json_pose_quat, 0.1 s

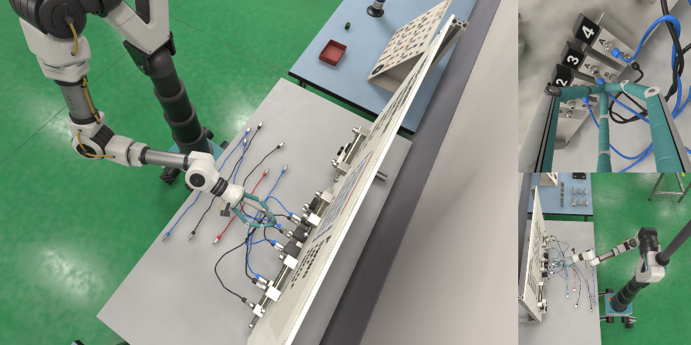R 641 -193 137, 89 14 -44, -43 -9 -90, 0, tips 0 -5 197, 5 3 198, -6 2 197. Base. Camera 709 -396 1038, -22 33 -92, 81 59 2
{"arm": {"position": [0.641, -0.193, 0.137], "rotation": [0.398, -0.650, 0.544, -0.349], "gripper": 0.000, "thumb": [0.000, -0.005, 0.197], "index": [0.005, 0.003, 0.198], "middle": [-0.006, 0.002, 0.197]}, "base": [0.000, 0.000, 0.000]}

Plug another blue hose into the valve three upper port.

{"arm": {"position": [0.650, -0.192, 0.137], "rotation": [0.401, -0.647, 0.545, -0.352], "gripper": 0.017, "thumb": [0.000, 0.010, 0.191], "index": [-0.015, -0.009, 0.188], "middle": [0.014, -0.009, 0.187]}}
